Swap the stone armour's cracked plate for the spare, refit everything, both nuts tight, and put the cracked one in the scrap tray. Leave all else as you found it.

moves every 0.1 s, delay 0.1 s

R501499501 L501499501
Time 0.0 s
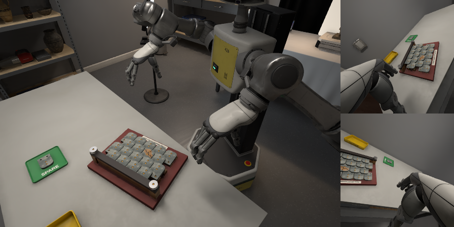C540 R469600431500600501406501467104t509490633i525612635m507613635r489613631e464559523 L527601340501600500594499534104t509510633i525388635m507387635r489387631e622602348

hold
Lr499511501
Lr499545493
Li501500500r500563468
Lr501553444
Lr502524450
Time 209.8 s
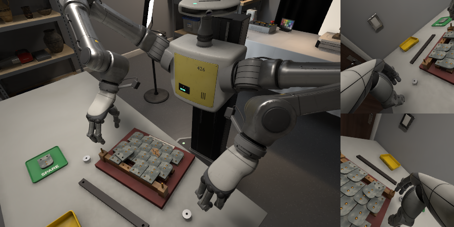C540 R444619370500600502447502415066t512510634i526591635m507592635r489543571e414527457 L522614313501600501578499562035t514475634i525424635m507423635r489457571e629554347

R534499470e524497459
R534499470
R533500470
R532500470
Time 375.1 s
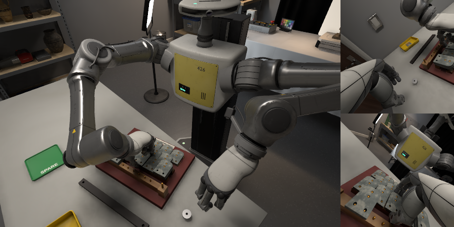C540 R469633358504600506553492584052t513516634i526585635m507584635r489546561e431565407 L522614313500600501578499562035t514475634i525424635m507423635r489457571e629554347

Rt499508499
Rt499508499
Rt499508499
Rt499508499
Rt499508499
Rt499508499
Rt499508499
Rt499508499m501497500
Rt499508500
Rt499504500i500498500m500499500
Rt500500499i500501500m499500500
Rt500499500m499501500
Ri500501500
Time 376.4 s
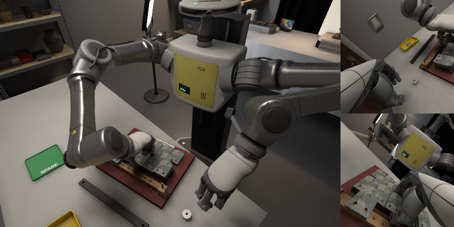C540 R469633358504600506553492584054t513515633i525586635m507585635r489546561e431565407 L522614313500600501578499562035t514475634i525424635m507423635r489457571e629554347

Rt500499500i500501500m500502500
Rt500499500i500502500m500502500
Rm500502500
Rm500502500
hold
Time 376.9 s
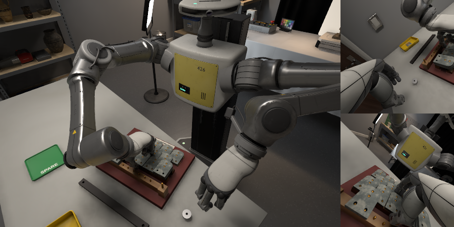C540 R469633358504600506553492584058t512513634i525587635m506587635r489546561e431566407 L522614313500600501578499562035t514475634i525424635m507423635r489457571e629554347

hold
R501489501m500501500
R503478500i500501500m500502500
R509474495r500499504
R518478489499500500500t500499500i500502500m500502500r500499506
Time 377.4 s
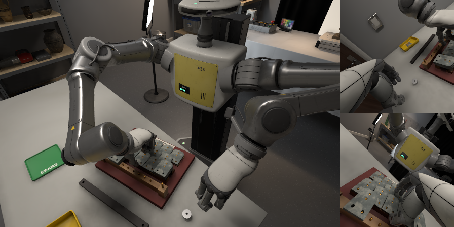C540 R470627357505600506553492584059t512513634i526588635m506589635r489546562e433563407 L522614313500600501578499562035t514475634i525424635m507423635r489457571e629554347

R528486482r500499506
R533494478r500499505
R534501478500499500500r500499504
R531505480499499501500
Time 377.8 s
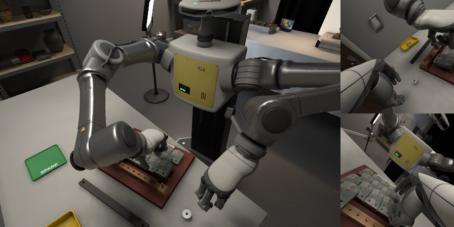C540 R483623348505600506553492585061t512512634i526589635m506590635r489544570e446566400 L522614313500600501578499562035t514475634i525424635m507423635r489457571e629554347

R519504489
R507501497
hold
hold
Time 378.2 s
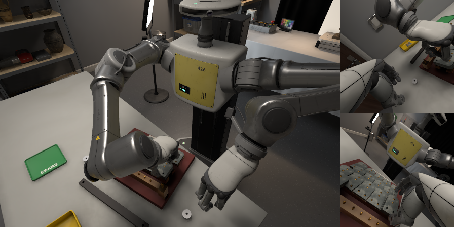C540 R488625345504600506552493585061t512512634i526589635m506590635r489544571e452569397 L522614313500600501578499562035t514475634i525424635m507423635r489457571e629554347

hold
Rr500500501
hold
hold
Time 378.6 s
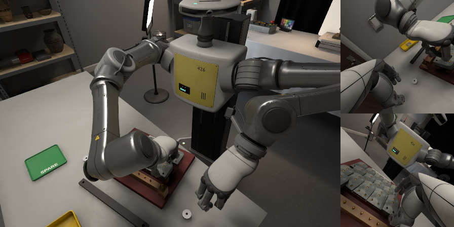C540 R488625345504600505552493585061t512512634i526589635m506590635r489544572e452569397 L522614313500600501578499562035t514475634i525424635m507423635r489457571e629554347

hold
R500503503
R500506503
R500508503
R500508502
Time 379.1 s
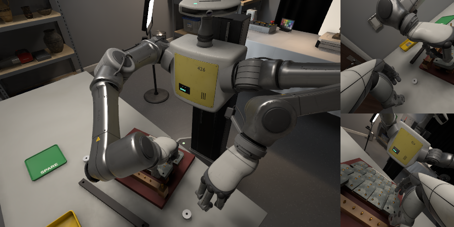C540 R488627345504600505552493585061t512512634i526589635m506590635r489544572e451570397 L522614313500600501578499562035t514475634i525424635m507423635r489457571e629554347

R500506502
R500504501
R500503501e506503497
R500503501
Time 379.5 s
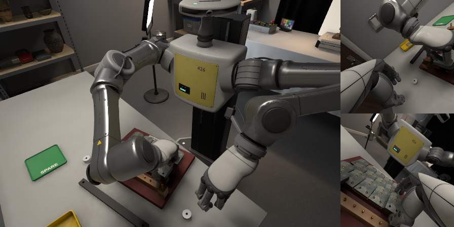C540 R488630345504600506552493585061t512512634i526589635m506590635r489544572e451571397 L522614313500600501578499562035t514475634i525424635m507423635r489457571e629554347

hold
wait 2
Rt501504500i500496500m500497500
Rt501505500i500495500m500495500
Rt501505500i500495500
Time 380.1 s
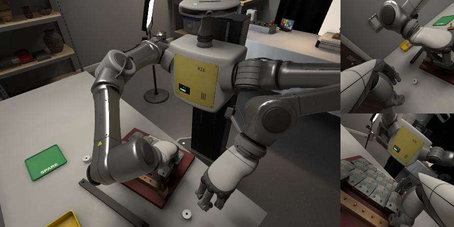C540 R488630345504600505552493585058t513514634i526587635m506588635r489544572e452570397 L522614313500600501578499562035t514475634i525424635m507423635r489457571e629554347

Rt501504500i500495500m500495500
Rt500502500i500499500m500499500
Rt500507500i500498500m500498500r500500497
R500499502t500508500i500498500
Rt501508499i500496499m500497499r500500497
